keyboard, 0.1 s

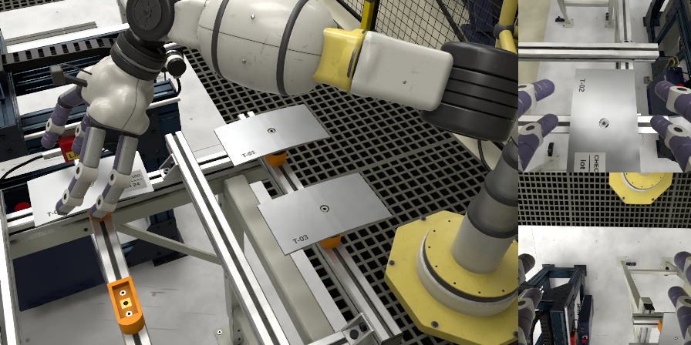R 223 547 1196, 0 100 0, 43 0 -90, 202, tips 29 -117 235, 29 116 235, -29 116 235, -29 -116 235. L -330 683 659, -55 80 -24, -40 0 92, 149, tips 29 87 235, 29 -87 234, -29 -88 235, -29 88 235. Camera 783, 1 72 69, 100 -1 0

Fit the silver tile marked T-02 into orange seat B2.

L> d8 r16 w1
